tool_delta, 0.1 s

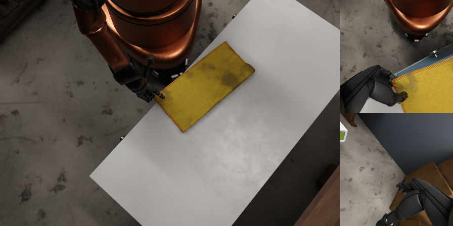R -533 969 687, 1 100 0, -66 1 -75, 81, tips 13 -10 103, 18 89 104, 3 90 105, -11 90 102. L -80 1209 404, 76 58 -27, 55 -81 -19, 14, tips 13 -21 104, 13 -58 105, 6 -37 62, -8 -34 55. Camera 1678, -3 96 27, 100 3 0

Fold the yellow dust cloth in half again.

R500500500 L500497500500500500495t500496500i500504500m500500500r500500500
